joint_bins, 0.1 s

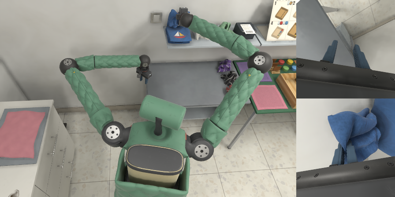R joints 139 29 -119 94 -110 44 160, 928 -47 1280, 91 21 -37, -36 -8 -93, 8. L joints 108 48 -103 122 100 -84 42, 640 159 862, 0 0 -100, 50 87 0, 40. Torso joints 454. Base. Camera -488 7 2120, 61 6 -79, 14 -99 3

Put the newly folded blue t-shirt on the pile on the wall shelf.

126 131 132 132 125 132 128 10 128 128 128 128 128 128 128 93 128 128 128 128
